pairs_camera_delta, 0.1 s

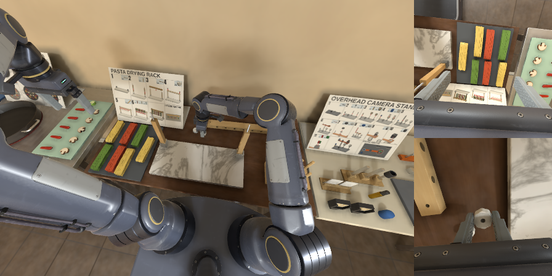R -20 -31 827, -1 55 83, -18 82 -55, 31. L -438 -99 496, 0 56 83, -99 -13 9, 110. Base. Camera 731, 0 -56 -83

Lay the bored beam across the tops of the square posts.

R: position x=+1 y=-2 z=-5 rotation rx=+0.0 ry=+0.2 rz=+0.2 grip=-12 | L: position x=+4 y=+0 z=+2 rotation rx=+0.0 ry=+0.5 rz=+0.3 | base forward=+0 left=+0 turn_left=+0.0
